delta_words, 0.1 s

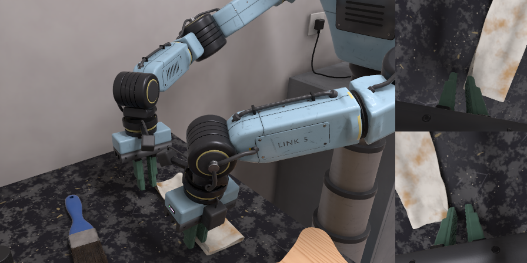R -109 467 656, 4 100 -5, -86 1 -50, 16. L -3 465 487, -11 98 17, 82 -1 57, 15. Camera 1379, 0 46 89, 100 0 0

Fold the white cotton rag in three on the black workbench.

R left 2 up 34 tipnear 1 cw 1 L left 1 up 34 near 4 ccw 1 tipleft 1
